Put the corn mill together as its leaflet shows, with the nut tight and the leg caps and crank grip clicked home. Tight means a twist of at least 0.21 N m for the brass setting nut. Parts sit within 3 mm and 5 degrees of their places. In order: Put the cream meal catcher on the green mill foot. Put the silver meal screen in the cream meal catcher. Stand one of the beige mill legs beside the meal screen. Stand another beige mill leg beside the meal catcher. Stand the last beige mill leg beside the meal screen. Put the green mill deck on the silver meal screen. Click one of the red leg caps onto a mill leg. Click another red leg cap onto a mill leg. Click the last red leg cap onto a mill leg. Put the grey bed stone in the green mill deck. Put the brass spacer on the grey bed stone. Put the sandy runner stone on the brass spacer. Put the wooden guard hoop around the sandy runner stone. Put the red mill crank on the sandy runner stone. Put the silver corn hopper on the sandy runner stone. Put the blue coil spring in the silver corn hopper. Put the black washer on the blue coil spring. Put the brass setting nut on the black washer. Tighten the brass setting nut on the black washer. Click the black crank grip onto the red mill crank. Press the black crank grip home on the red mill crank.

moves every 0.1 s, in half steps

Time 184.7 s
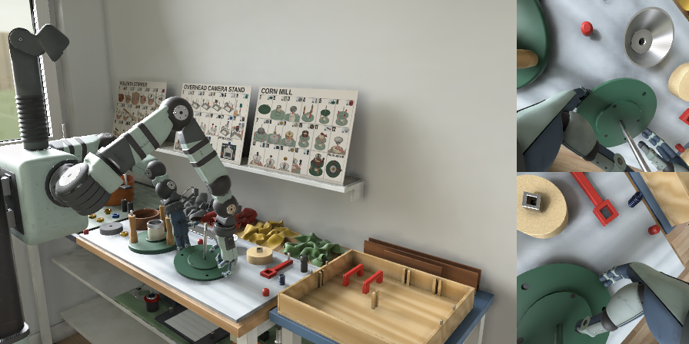C515 R469653560451574546554567449067t512498604i520578606m505578606r492534555e444538541 L448646583565531430521405478081t513525594i517392591m503392593r490393591e365577635

R507490495495494493500i500502499m500501499 Lt500499501i500504503m500501501
R503492495495494495500
R501494496m500503499
R499496496500498498500m500502500 Lt500499500i500504503m500501500
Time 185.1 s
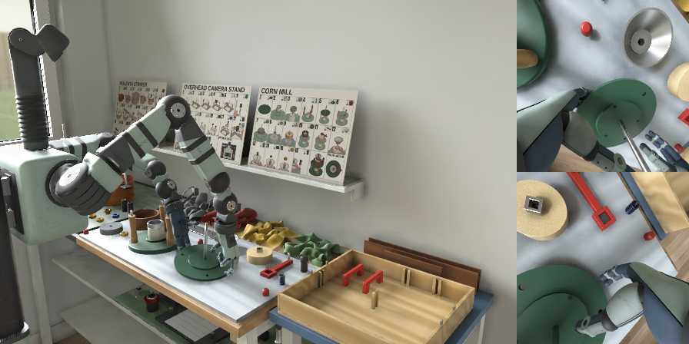C515 R470652559452577542558564449069t512498604i520580605m505580605r492534555e442537542 L448645583565530430521405478081t512524595i518393591m503393594r490394592e365576635

Ri500501500
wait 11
Rt500499500i500501500
Rt500493499i500508497m500504499r500500504
Rt499482494i499519492m499514495r499506522
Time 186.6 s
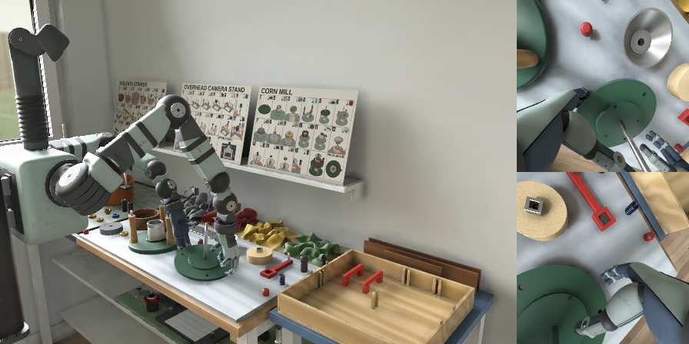C515 R470652559452577542558564450077t512495604i520585604m505583605r492534558e442537542 L448645583565531431521405478081t513523595i518393592m503394594r490394592e365576635

Rt500476488i498525487m499522491r497536540
Rt499478486i498522487m498522489r494566532
Rt500487490m499515491r495568512
Rt501494495m499510493r502543495
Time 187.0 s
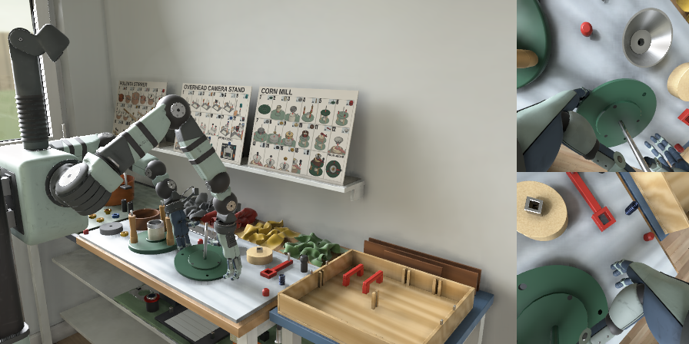C515 R470652559452577542558564450081t512470591i518609590m504607593r486598595e442537542 L448645583565531431521405478081t513523595i518393592m503394594r490394592e365576635

Rt501498498r504516494
Rt501499498r503509495
hold
hold
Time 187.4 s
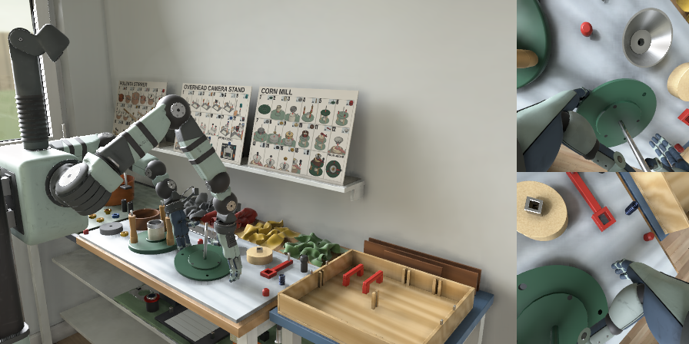C515 R470652559452577542558564450081t513469589i518610590m503611591r489610588e442537542 L448645583565531431521405478081t513523595i518393592m503394594r490394592e365576635

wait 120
R496498499
R494496499
R490498502503500504500
R488500504503500506500
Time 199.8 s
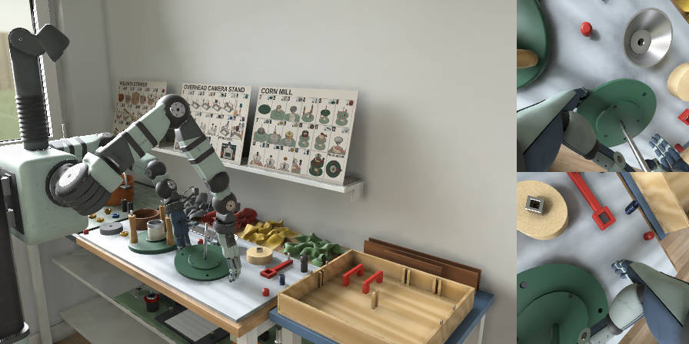C515 R469652559451576543558565450081t513469588i518610590m503611591r489611588e442537542 L448645583565530431521405478081t513523595i518393592m503394594r490394592e365576635

R491502506503500504500
R493500505502500502500
R492500503
R491498506
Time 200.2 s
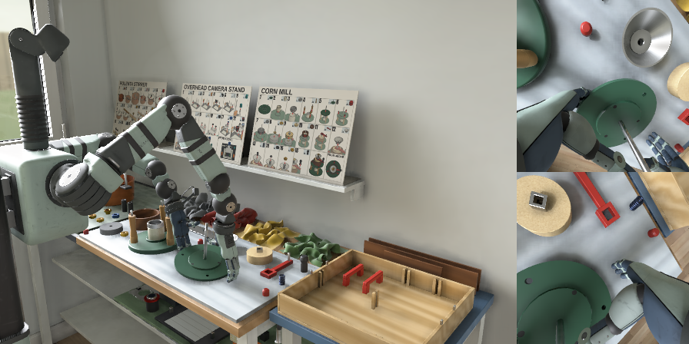C515 R468653560450574544556567451081t513469589i518610590m503611591r489611588e443537542 L448645583565531431521405478081t513523595i518393592m503394594r490394592e365576635

R491498506
R489498506
R487498508t501499500
R487498510
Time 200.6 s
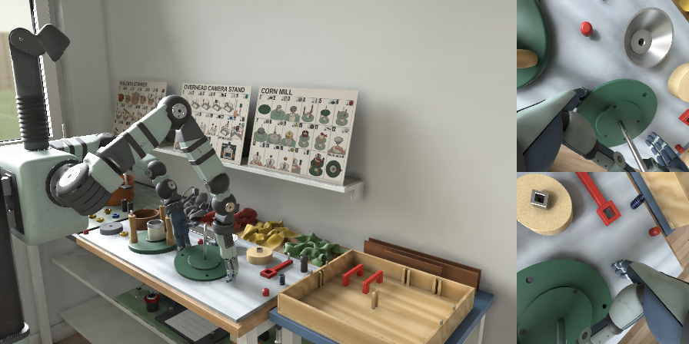C515 R468653561449574544556567451081t512470589i518610590m503611591r489611588e443537542 L448646583565531431521405478081t513523595i518392591m503394594r490393591e365577635

R487498510
R487498510t502498500 Lr500501501
Lr500501501
R489498508500500500500t503498499 Lr500501501
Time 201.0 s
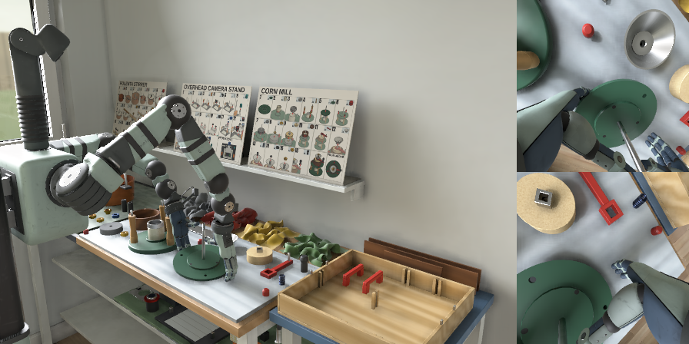C515 R467653561449574544556567451081t510470590i518610590m503611591r489611588e442537542 L448646584565531431521405477081t513523595i518391590m503394594r490391590e365576635

R487496510502498502500t503498498 Lr500502501
R487496510502498502500t504497498
R487496510502500502500t503497498 Lr500502501
R487496510500500502500 Lr500501501
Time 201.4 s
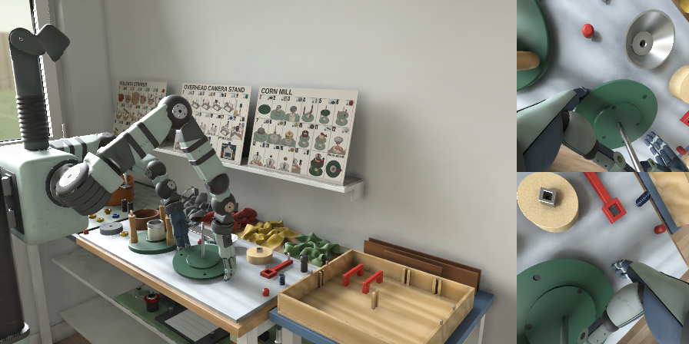C515 R466652562447572546554570453081t510470590i518610590m503611591r489611588e443537541 L448646584565531431521405477081t513523595i518390590m503394594r490391589e365576635

R489496510500500502500t505497497 Lr500501501
R489496508500500502500
Rt504497497
hold
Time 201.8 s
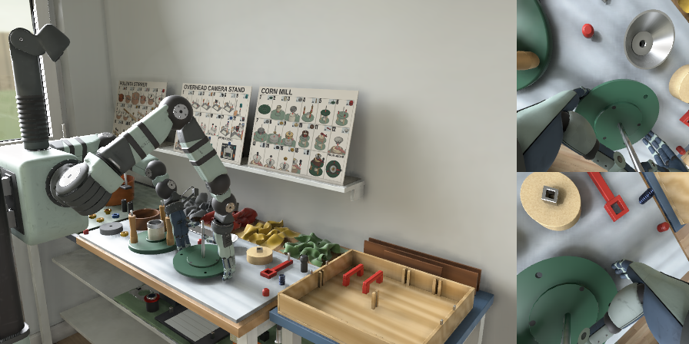C515 R465652563446570547553572454081t511469589i518610590m503611591r489611588e444537540 L448646584565531431521405477081t513523595i518390590m503394594r490391589e365576635

Rt504497497
hold
hold
Rt504497497
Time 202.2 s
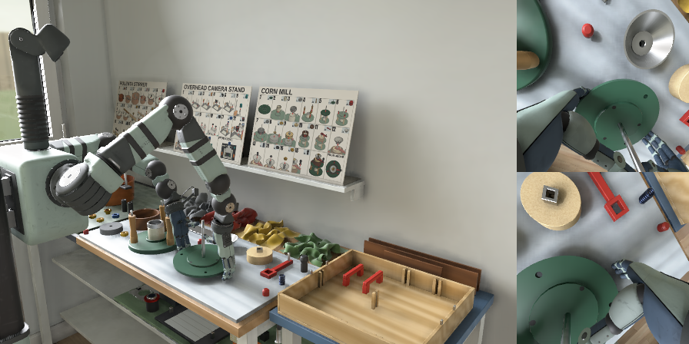C515 R465652563446570547553572454081t513469589i518610590m503611591r489611588e444537540 L448646584565531431521405477081t513523595i518390590m503394594r490391589e365576635

hold
hold
Rt503497498
Rt503497498
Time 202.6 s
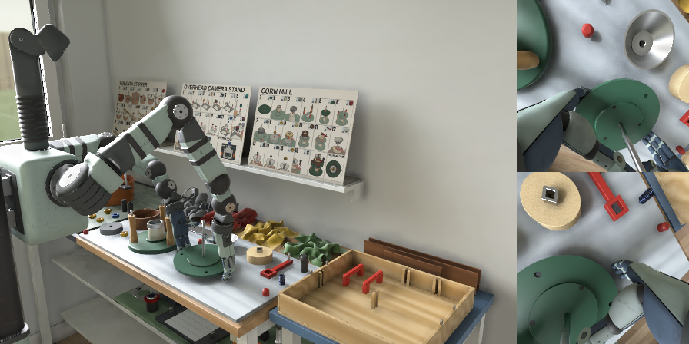C515 R465652563446570547553572454081t513469589i518610590m503611591r489611588e444537540 L448646584565531431521405477081t513523595i518390590m503394594r490391590e365576635

hold
Rt502497497
R491498506500498498500t501496497
hold
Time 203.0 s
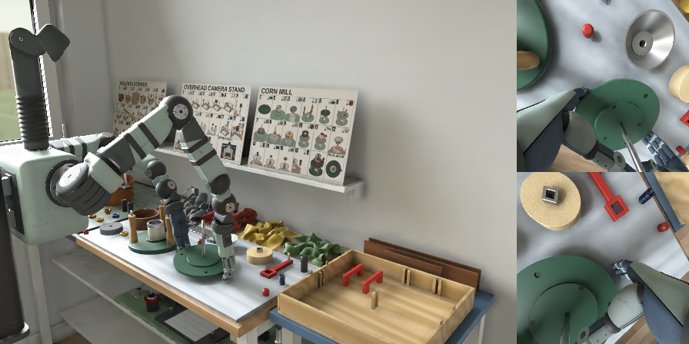C515 R465652563446570547553572455081t513469589i518610590m503611591r489611588e444537540 L448646584565531431521405477081t513523595i518390589m503394594r490391589e365576635

Rt502497497
Rt502497497
hold
Rt504497497
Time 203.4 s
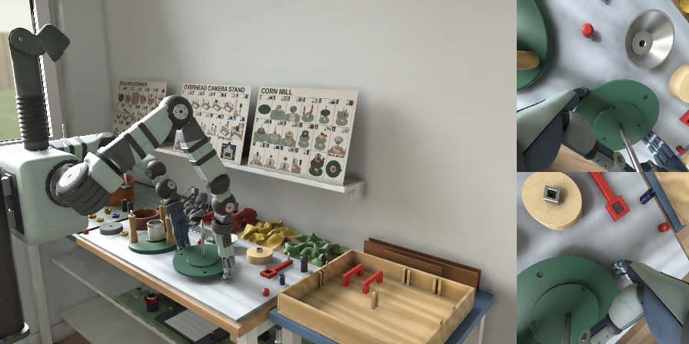C515 R465652563446570547553572455081t511469588i518610590m503611591r489611588e444537540 L448646584565531431521405477081t513523595i518390590m503394594r490390589e365576635

hold
R493496505
hold
Rt504497498
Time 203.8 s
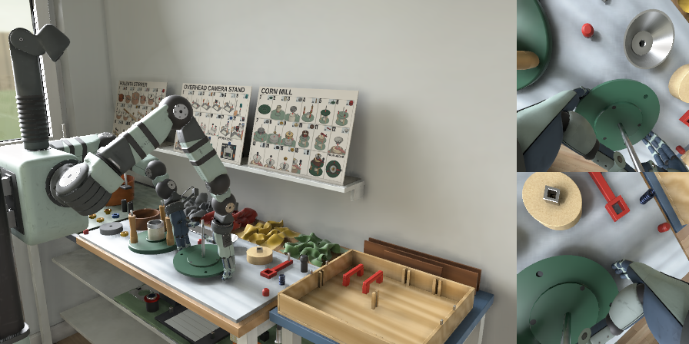C515 R465652563446570547553572455081t513469588i518610590m503611591r489611588e444537540 L448646584565531431521405477081t513523595i518390590m503394594r490390589e365576635

hold
Rt503497498
hold
hold
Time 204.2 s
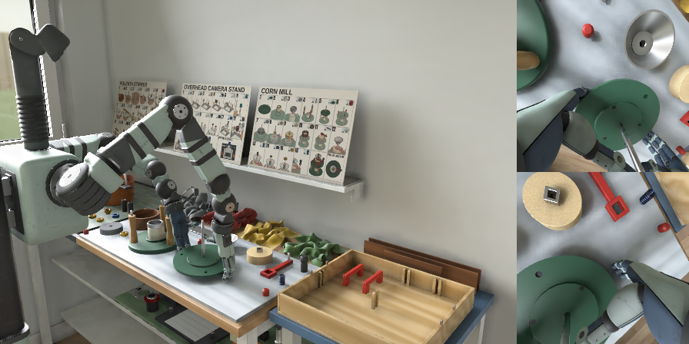C515 R465652563446570547553572455081t513469590i518610590m503611591r489611588e444537540 L448646584565531431521405477081t513523595i518390589m503394594r490390589e365576635

hold
Rt503497496
Rt502497496
Rt500497496
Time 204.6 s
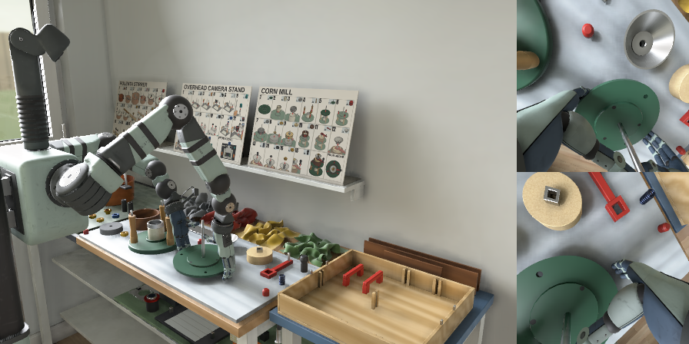C515 R465652563446569547553572455081t513469589i518610590m503611591r489611588e444537540 L448646584565531431521405477081t513523595i518390589m503394594r490390589e365576635

hold
hold
Rt502496497
Rt503496497
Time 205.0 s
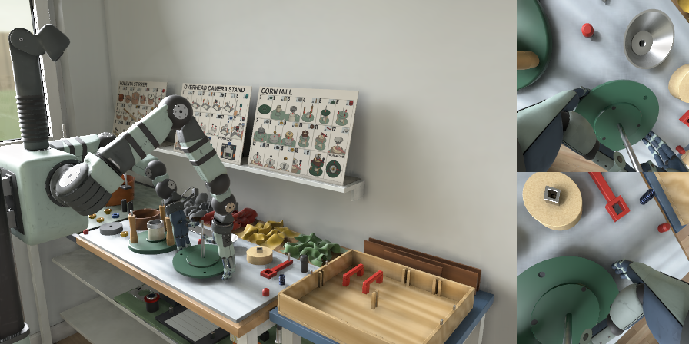C515 R465652563446570547553572455081t510469588i518610590m503611591r489611588e444537540 L448646584565531431521405477081t513523595i518390590m503394594r490390589e365576635

Rt504496497
Rt505496497
Rt505496498
hold
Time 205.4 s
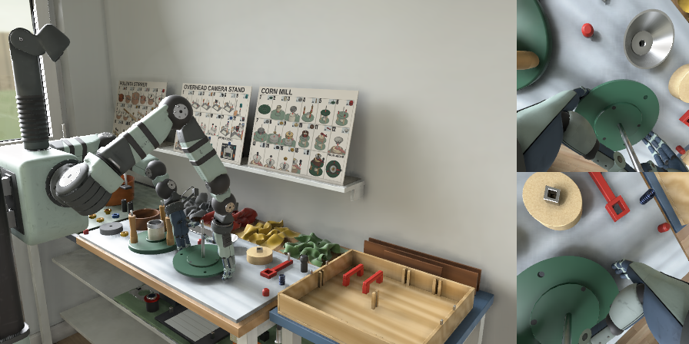C515 R465652563446570547553572455081t512469588i518610590m503611591r489611588e444537540 L448646584565531431521405477081t513523595i518390590m503394594r490390589e365576635

hold
Rt502497497
Rt503497497
Rt504497496
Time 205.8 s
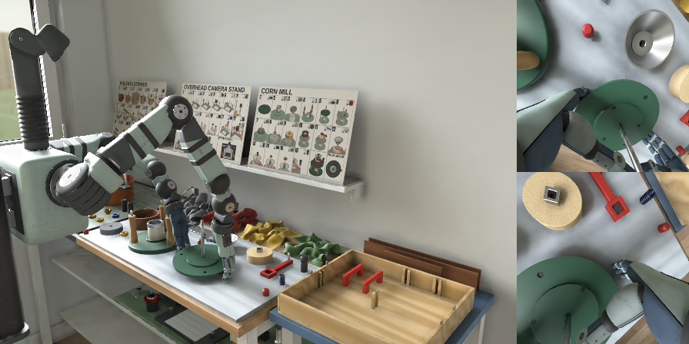C515 R465652563446570547553572455081t512469589i518610590m503611591r489611588e444537540 L448646584565531431521405477081t513523595i518390590m503394594r490390589e365576635

Rt502497496
hold
hold
hold
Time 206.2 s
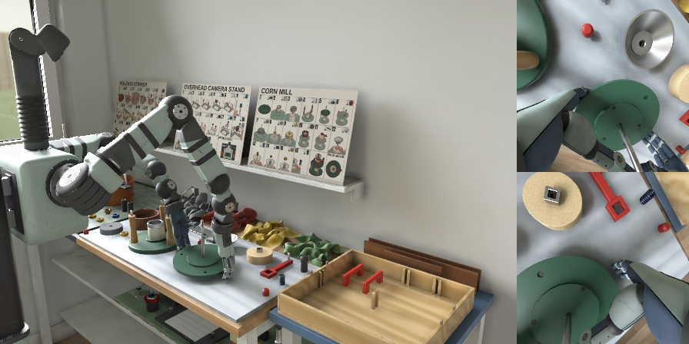C515 R465652563446570547553572455081t511469588i518610590m503611591r489611588e444537540 L448646584565531431521405477081t513523595i518390590m503394594r490390589e365576635

R491498506500500500500
R489496508500500502500t504497497
R489496508503500504500t504496498
R489494508503500504500t504496498
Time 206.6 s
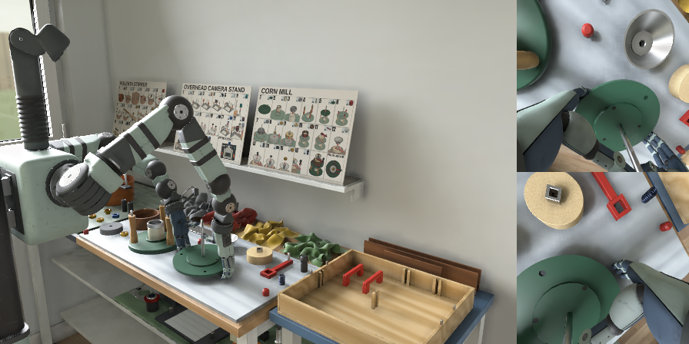C515 R465652564444568548552573456081t512469588i518610590m503611591r489611588e444537539 L448646584565531431521405477081t513523595i518390590m503394594r490390589e365576635

R489496508503500504500
R489496510t502497497
R487496510502500502500t504497496
R487494510503498504500t503497496
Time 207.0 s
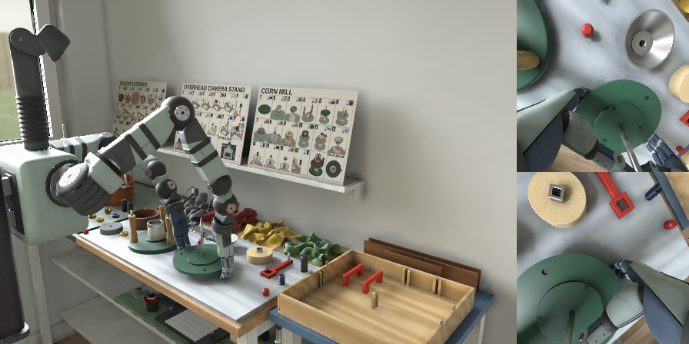C515 R464651565443565549550576458081t511468589i518610590m503611591r489611588e445537538 L448646584565531431521405477081t513523595i518390590m503394594r490390589e365576635

R487494508t501497496
R487496508500500502500
R487496508503500504500t501497497
R487496508
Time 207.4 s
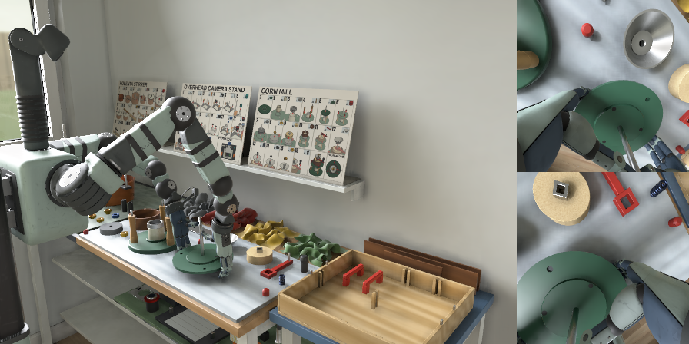C515 R463651566440562551547578460081t510469588i518610590m503611591r489611588e446538537 L448646584565531431521405477081t513523595i518390590m503394594r490391589e365576635

R489496508t504497497
R491496508500500500500t504496498 Li499506504
Rt505496498
hold
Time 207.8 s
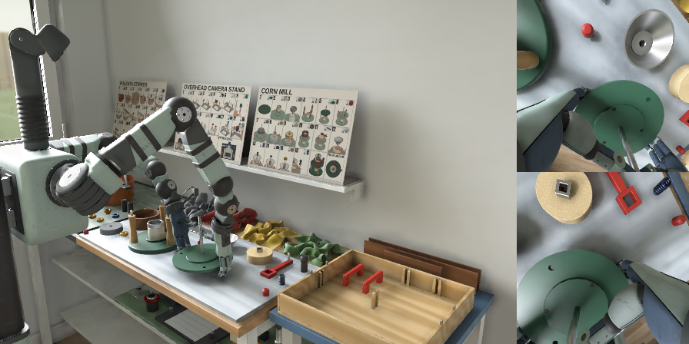C515 R463650566439561551547579461081t511468589i518610590m503611591r489611588e447538536 L448646584565531431521405477081t513523595i518390590m503394594r490390589e365576635

R492498503t503497497
Rt504497496
hold
Rt501497496
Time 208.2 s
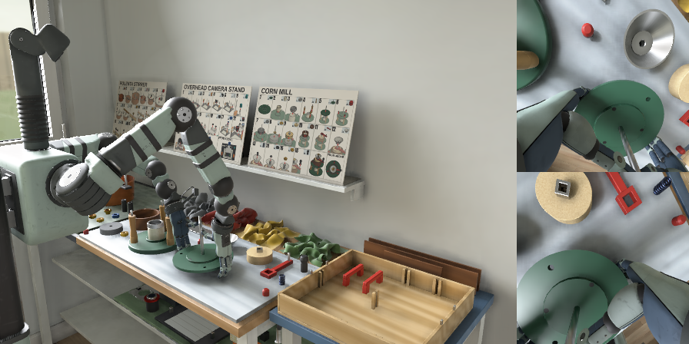C515 R463650566439561551546579461081t512468589i518610590m503611591r489611588e447538536 L448646584565531431521405477081t513523595i518390590m503394594r490390589e365576635

Rt500497497
hold
hold
Rt503497498
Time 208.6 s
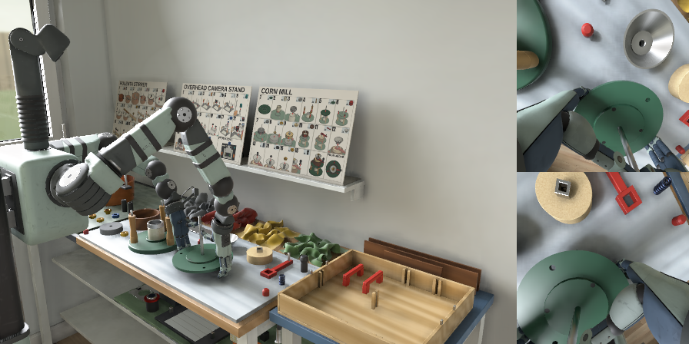C515 R462650566439561551547579461081t510469588i518610590m503611591r489611588e447538536 L448646584565531431521405477081t513523595i518390590m503394594r490390589e365576635

hold
Rt504497498
hold
Rt504497498
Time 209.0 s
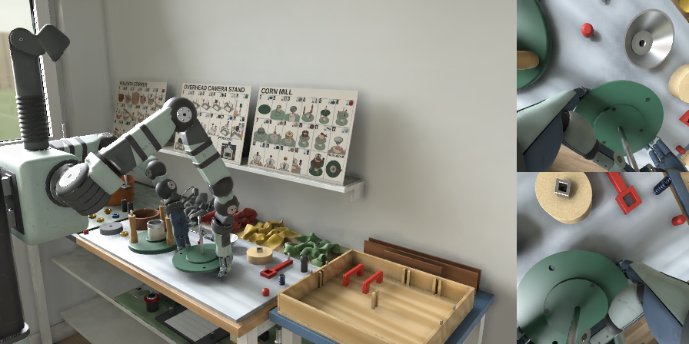C515 R463650566439561551547579461081t511469589i518610590m503611591r489611588e447538536 L448646584565531431521405477081t513523595i518390590m503394594r490390589e365576635

Rt505497497
hold
Rt503497497
Rt503497497
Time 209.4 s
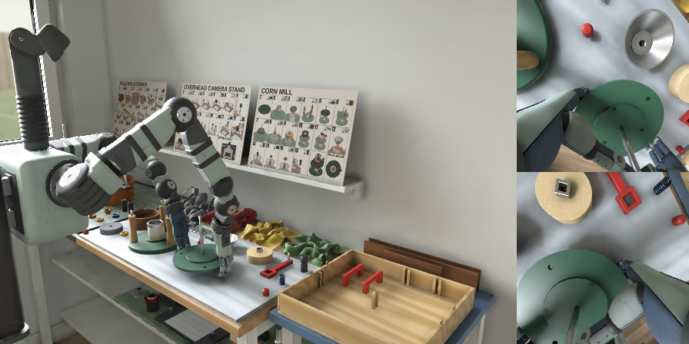C515 R463650566439561551546579461081t513469588i518610590m503611591r489611588e447538536 L448646584565531431521405477081t513523595i518390590m503394594r490391589e365576635

Rt503497498
hold
hold
Rt501497497
